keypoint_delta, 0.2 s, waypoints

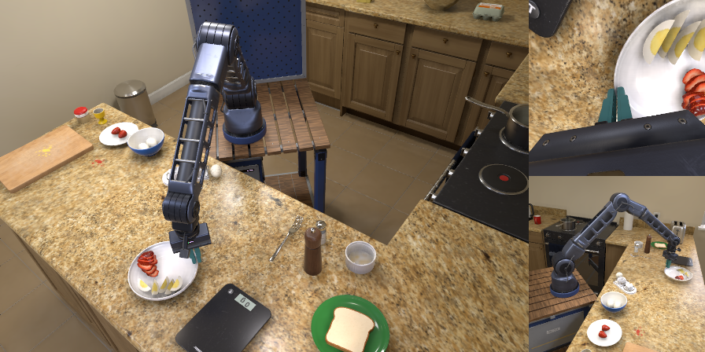R -284 1012 774, 0 100 0, -96 0 -27, 4. Camera 1965, -5 67 74, 100 8 0

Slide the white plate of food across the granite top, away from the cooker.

R495500493527500509477500494
